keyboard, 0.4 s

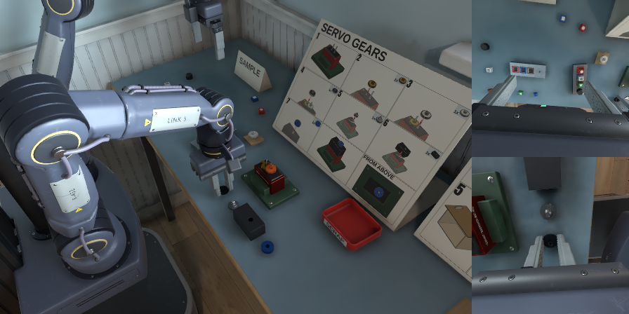R -82 641 576, 0 100 0, -86 0 -52, 22. L -108 454 901, 0 100 0, 53 0 -85, 110. Base. Camera 662, -6 69 72, 100 8 0

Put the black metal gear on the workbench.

R> f3 x4
